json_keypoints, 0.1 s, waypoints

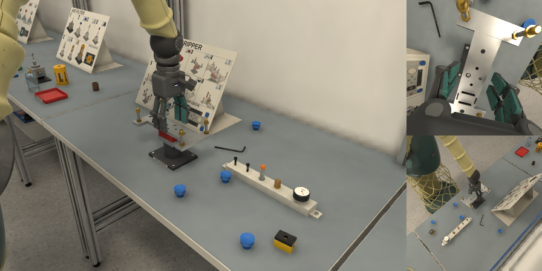R 673 -113 125, 0 0 -100, -97 26 0, 68. Camera -61 -647 576, 76 44 -48, 50 -87 -1
{"arm": {"points": [672.9, -113.2, 245.0, 715.5, -124.2, 125.0, 630.4, -101.6, 125.0]}}

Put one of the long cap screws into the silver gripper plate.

{"arm": {"points": [677.8, -130.2, 286.6, 721.7, -131.8, 166.6, 633.7, -130.8, 166.6]}}
